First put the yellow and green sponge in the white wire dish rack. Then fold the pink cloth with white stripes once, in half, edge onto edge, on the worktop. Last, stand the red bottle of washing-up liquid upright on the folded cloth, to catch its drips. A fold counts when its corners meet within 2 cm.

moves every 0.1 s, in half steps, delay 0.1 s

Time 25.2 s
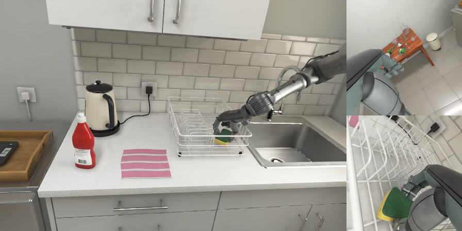C526 R569639489503599515419494558041t518525648i528584650m508583650r488549574l475547567e662553498 L557498222500600500599500514114t518513647i525376648m505376649r485375645l467377622e665442197

Rt500485499i500516499m499517499r500500502l500499503
Rt500487499i500513499m499513499r500500502l500500502
Rt500493499i500505499m500506499r500500502
Rt500498500m500501500
Ri500499500r500499501
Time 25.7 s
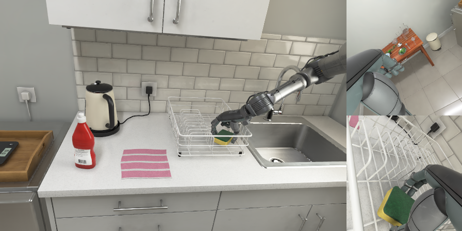C526 R569639489503599515419494558078t518508648i528604649m507604649r488548577l474546570e662553498 L557498222500600500599500514114t518513647i525376648m505376649r485375645l467377622e665442197

R503492498
R503482498t500501500
R502462499
R499442498
R492420499506498501500
R482406499518496501500
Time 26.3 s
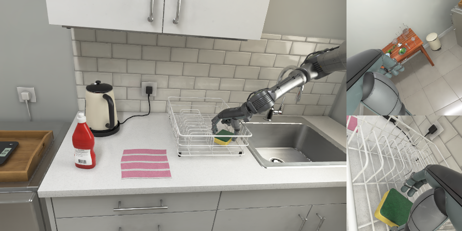C526 R569635489503599515419494558076t518509648i528603649m507603649r488548578l474547570e659546501 L557498222500600500599500514114t518513647i525376648m505376649r485375645l467377622e665442197

R464398495531494504500t500504500i500496500m500497500
R439400488537496510500t500507500i500492500m500493500
R417408482538498517500t500510500i500490500m500490500
R398420477536502521500t500511500i500489500m500489500
R386430471532502523500t500510500i500489500m500489500
